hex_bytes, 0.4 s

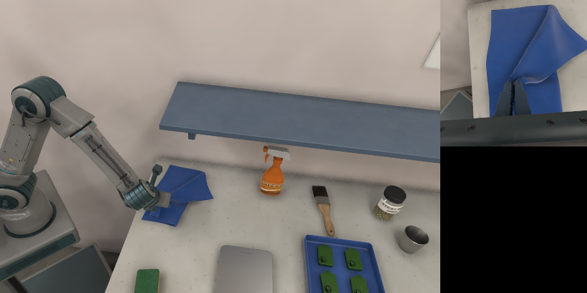R -157 877 696, 13 80 59, 98 0 -22, 4. Camera 1811, 4 67 75, 100 -6 0

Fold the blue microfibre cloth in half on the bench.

7817688A17DD820809D48
